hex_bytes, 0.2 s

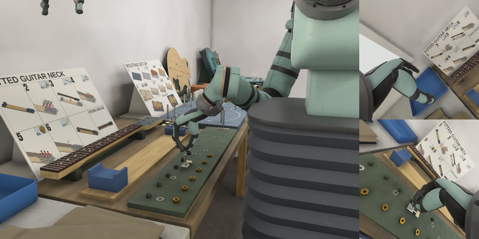R 16 260 747, 0 100 1, -93 -1 37, 2, tips 13 34 103, 18 48 104, 3 48 105. L -234 -71 632, 0 100 0, 94 0 -33, 47, tips 13 2 104, 12 -80 105, 5 -36 62. Base. Camera 329, 0 24 97, 100 0 0

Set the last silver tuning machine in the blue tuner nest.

8557E78C28038007A7ECC7FE7F18098007ED8068007F180F80080080080080080069D800800800800800800800800800800800800
